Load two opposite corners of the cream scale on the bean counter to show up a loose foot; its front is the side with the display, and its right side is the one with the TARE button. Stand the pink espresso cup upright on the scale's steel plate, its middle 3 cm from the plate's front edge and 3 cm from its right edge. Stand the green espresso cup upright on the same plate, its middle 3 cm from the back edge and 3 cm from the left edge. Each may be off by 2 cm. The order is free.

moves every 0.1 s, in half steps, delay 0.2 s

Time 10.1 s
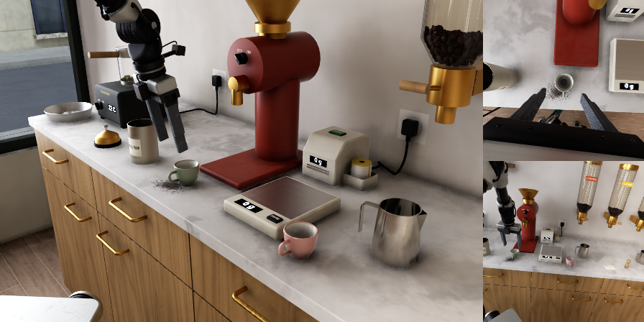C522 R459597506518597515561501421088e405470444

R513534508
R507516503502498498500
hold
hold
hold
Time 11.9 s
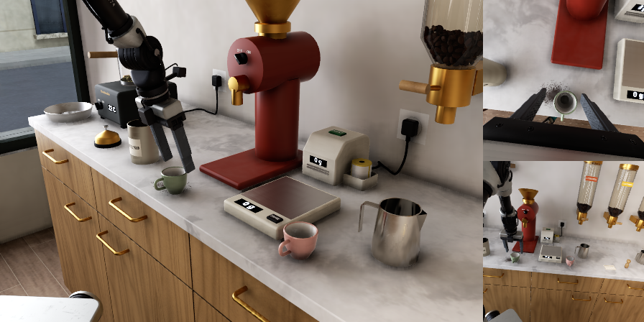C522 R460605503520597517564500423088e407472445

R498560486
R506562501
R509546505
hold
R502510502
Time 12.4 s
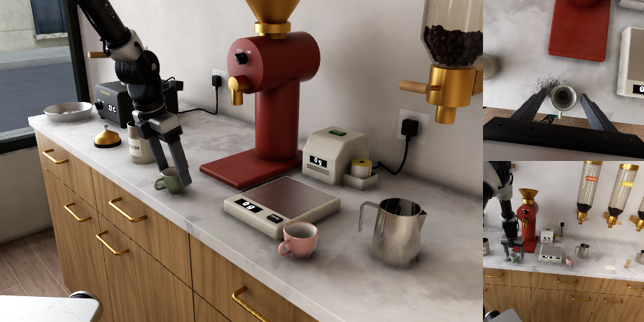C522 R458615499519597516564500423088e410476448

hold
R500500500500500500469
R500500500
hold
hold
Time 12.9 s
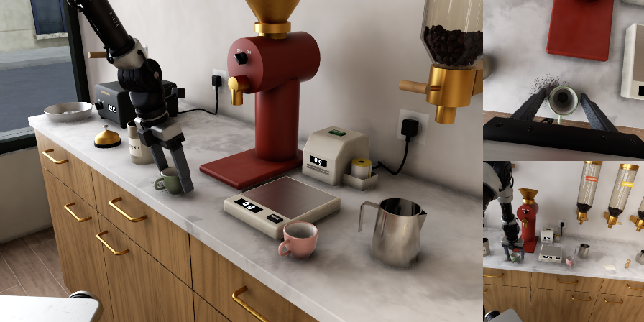C522 R459617499520597516564500423069e410477448

R500496500
R502478500500500500495
R502456502
R506438501
R508432499
R512444498
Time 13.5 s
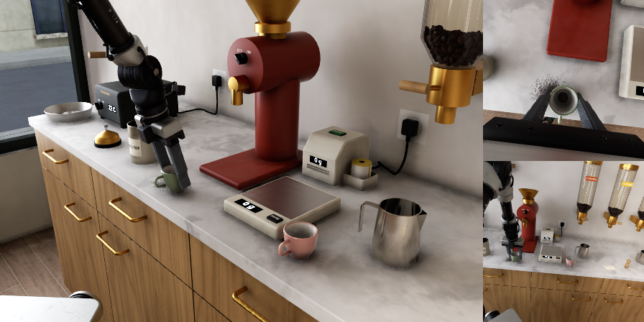C522 R459612499520597516564500423061e409474446

R508460499
R506478499
R502490500
hold
hold
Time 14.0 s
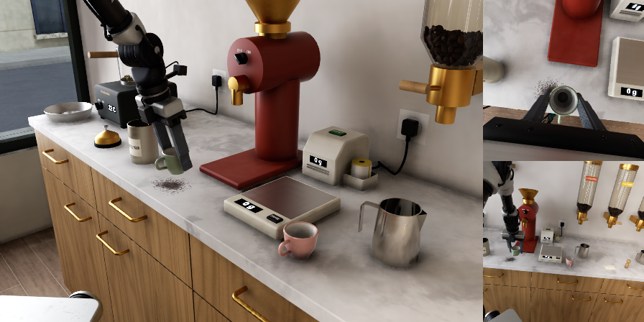C522 R461603499520597516564500423061e407470442

R524498484
R549496464
R581494440500502500500
R599492425502504500500
R613492423502506500500
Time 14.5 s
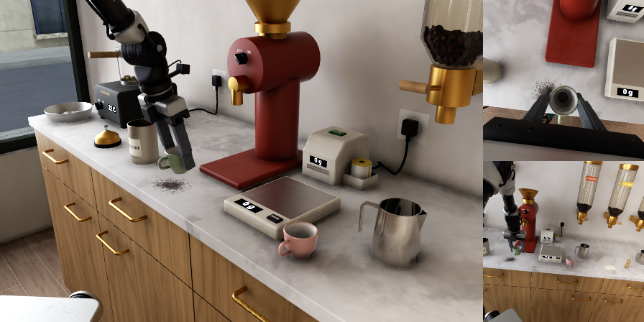C522 R466603496520597516564499423061e410472438

R624492427502506500500
R631492448500506498500
R637490471500506498500
R638490501500506498500
R636492526500506498500
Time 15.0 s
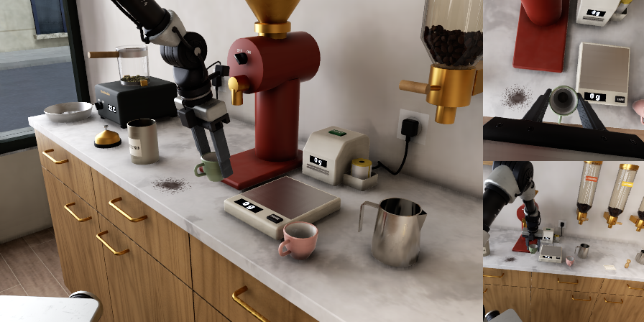C522 R491601482520597516561500421061e421480429

R633498545500506498500
R627504554
R607524549500504498500
R583544539
R551550524
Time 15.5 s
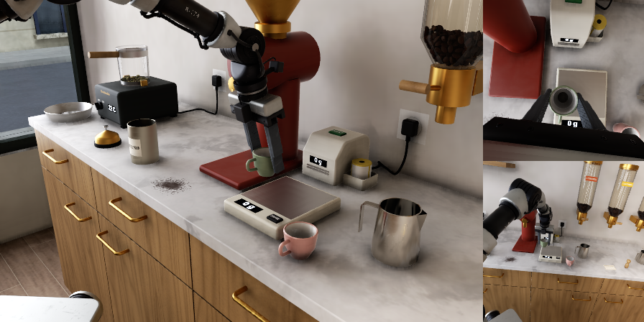C522 R518600488520597515558500419061e434504437

R526542512
R511524504
R502512502500500498527
hold
R500502500500500500500
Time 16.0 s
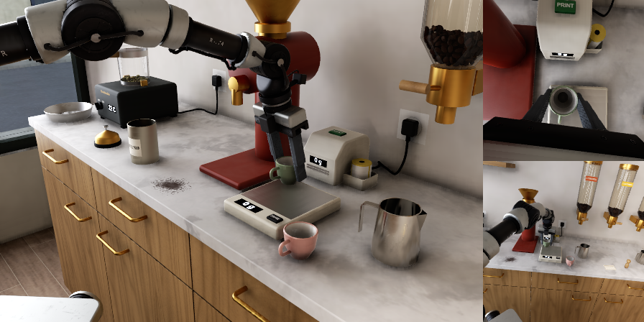C522 R527609492521597514558500418063e437518442

R500500500
hold
hold
R498474498
R495448493
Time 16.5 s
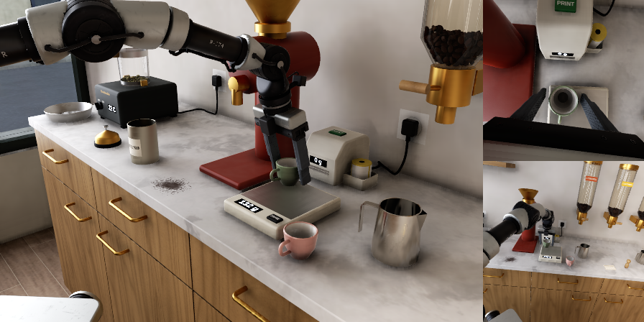C522 R527609492521597514558499418088e437518442

R490418473502504500500
R484408452502510498500
R483420420502516498500
R483444395502520498500e472402428
R486474377502522498500e475420423
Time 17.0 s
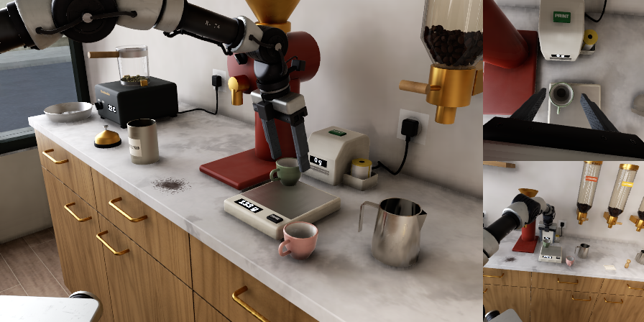C522 R525596487523596514555499417088e434502436

R487494370501524496500e473432425
R486506368501526496500e475444433
R486510368501526496500e474450439
R488512366501528496500
R488514368503526495500
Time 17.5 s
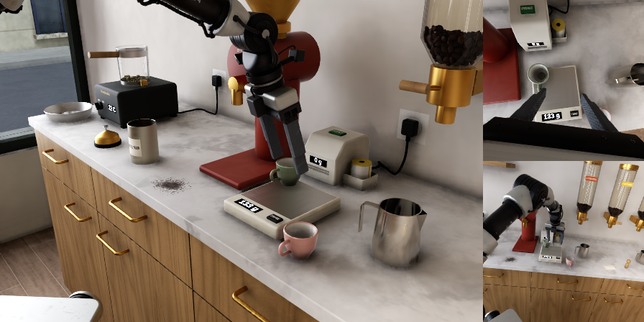C522 R523592462528595511540499408088e428487421

R491522370503526495500
R496532375502524498500
R504548400502518498500
R511556433500514498500
R512554464
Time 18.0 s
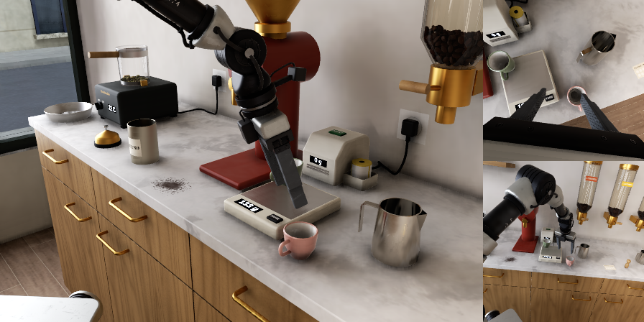C522 R521596434533594508522500402088e426483410

R512540486
R508522497
hold
R502502500
hold
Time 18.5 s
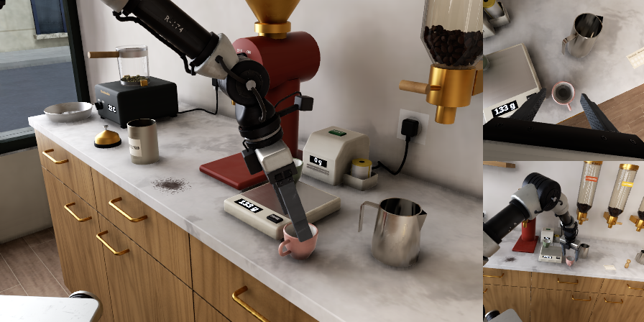C522 R523605428534594506518500402088e429488409

hold
R506518501
R512536502
R519554503
R519556505
R515546504502500500500
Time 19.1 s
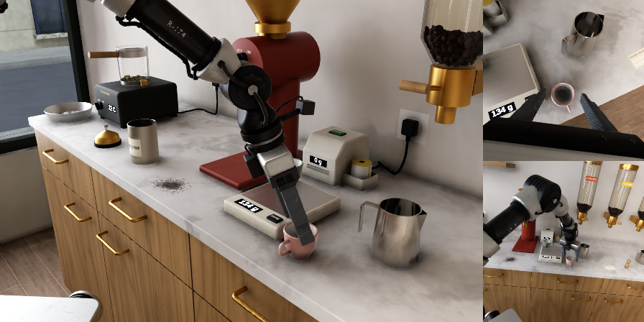C522 R525609428534594506518500402088e431492410

R511532504
R506518501
R504508501
hold
R502498500500500500469
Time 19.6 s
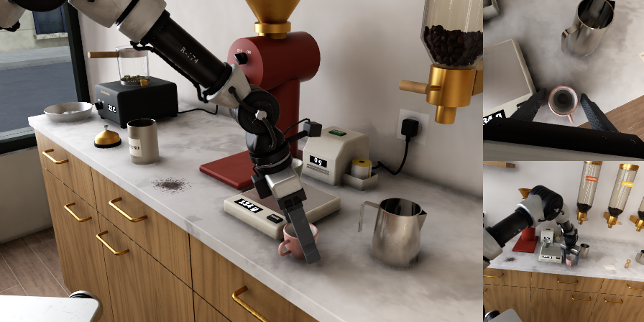C522 R527617429534594507518501402088e434497410

hold
R500500500
hold
hold
hold
hold
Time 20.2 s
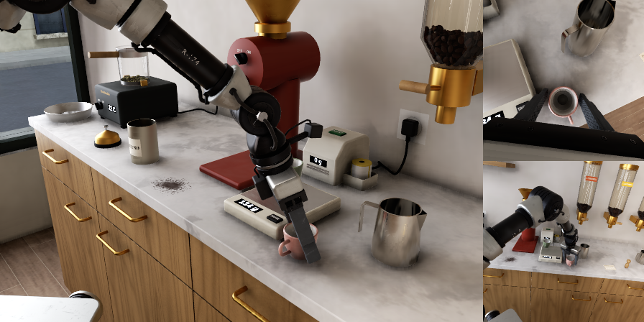C522 R528617429534594507518501402062e434497410

hold
R500496500500500500494
R500478500
R500456502
R501436506
R500432510
R500442510
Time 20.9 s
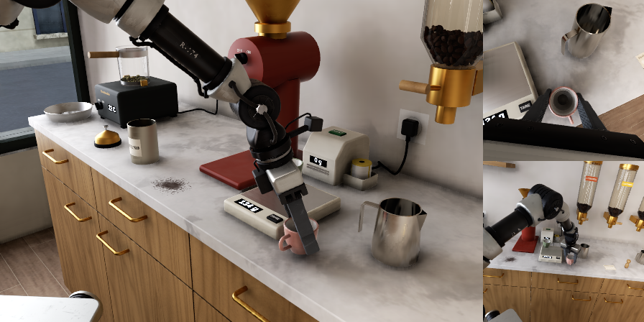C522 R527611429534594507518501402062e433494410

R499460508
R499478506
hold
hold
hold
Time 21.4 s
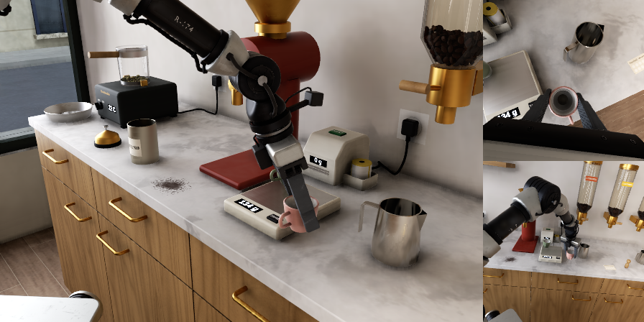C522 R527603431534594507518501402062e430490410

hold
R502496522
R502492548
R502488583
R501488605
R499494618498502500500
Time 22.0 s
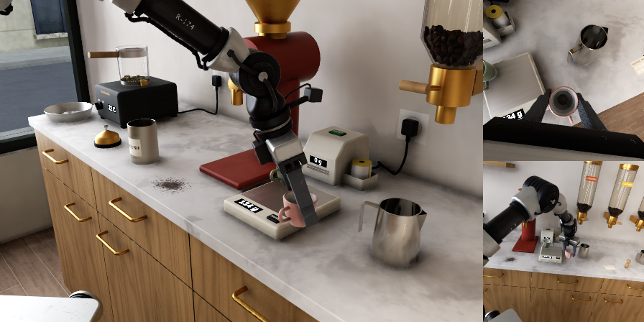C522 R528602437534594507518501402062e430490414

R499506618
R499526593
R501542565
R501544532
R500536514
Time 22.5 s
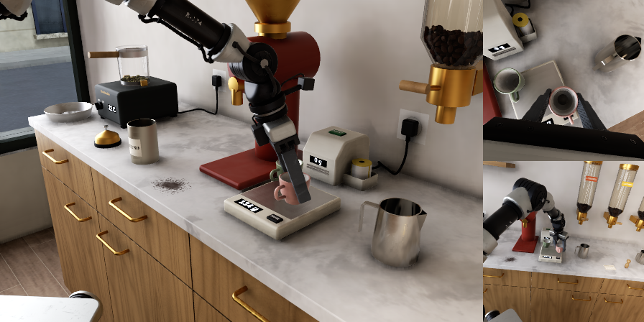C522 R528605459533594505516500401062e432495429

R501520504
R500508500502500500526
R500502500
hold
hold
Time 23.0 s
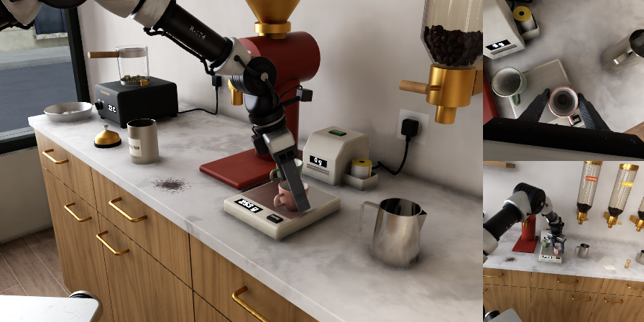C522 R528609461534594506517501401088e433497430

hold
hold
R496474499
R489448498
R475414494
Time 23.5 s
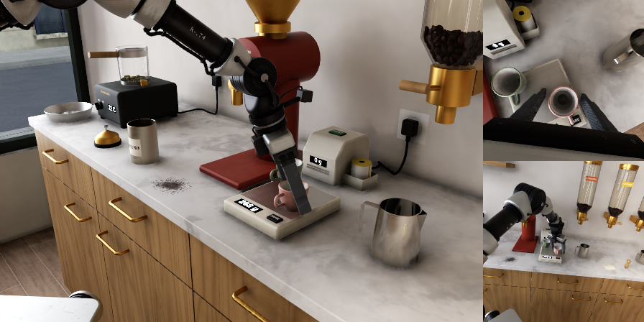C522 R527609460533594506517501401088e433497429

R458400491500500500540
R441394487
R426398482
R424416480
R428432480
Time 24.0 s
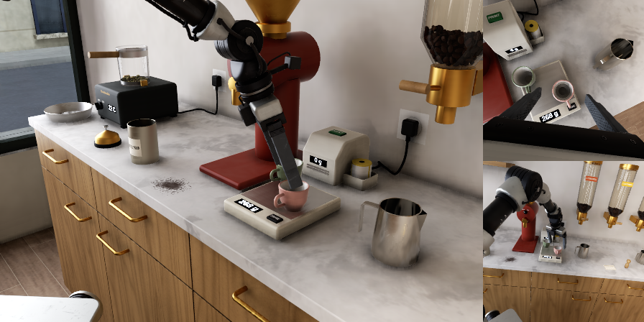C522 R518589458534594507517501401128e422480426

R445456485
R462472490
R481486495
hold
hold
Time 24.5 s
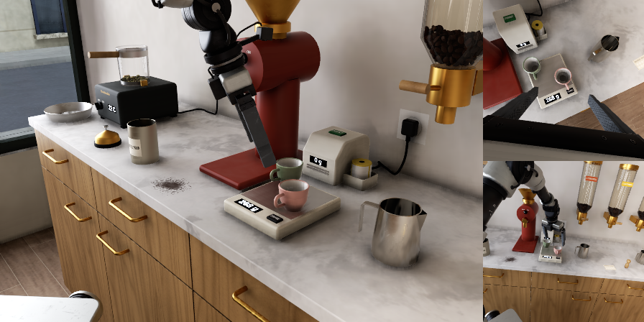C522 R508579455534594506517501401128e411469423

hold
hold
R498500500
hold
hold
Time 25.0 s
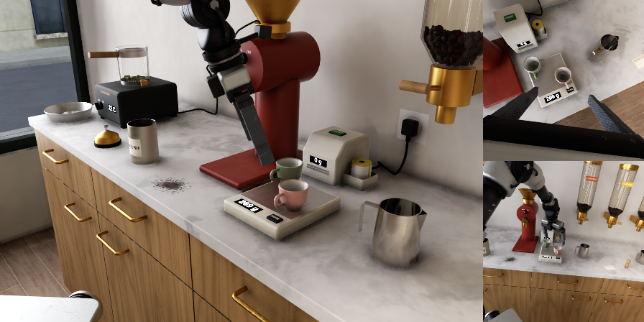C522 R507579455534594506517501401128e411469423

R500500500
hold
hold
hold
hold
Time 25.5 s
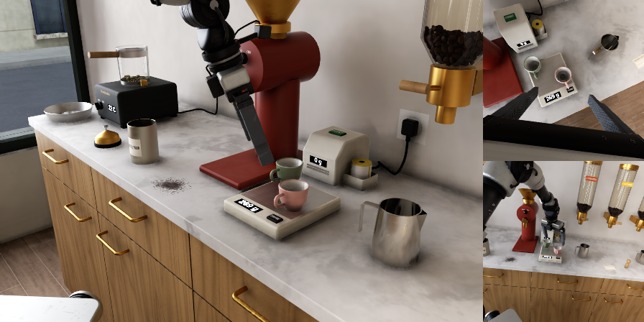C522 R507579455534594506517501401128e411469423

done
